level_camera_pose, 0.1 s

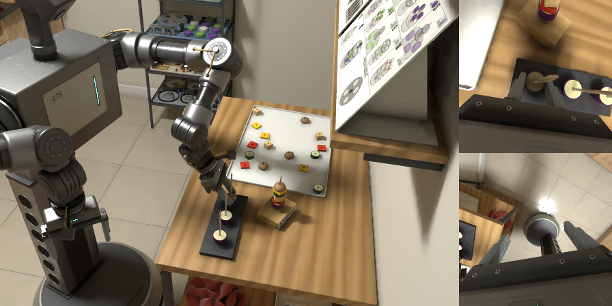R -324 829 667, 0 100 0, -89 0 -45, 110. L 30 1004 1010, 54 84 -11, -21 0 -98, 39. Base. Camera 1053, 2 63 77, 100 -3 0
R419707417500600500411500455110 L508751502554584489479500402039 B500500500

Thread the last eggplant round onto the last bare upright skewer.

L508751502554584489479500402054
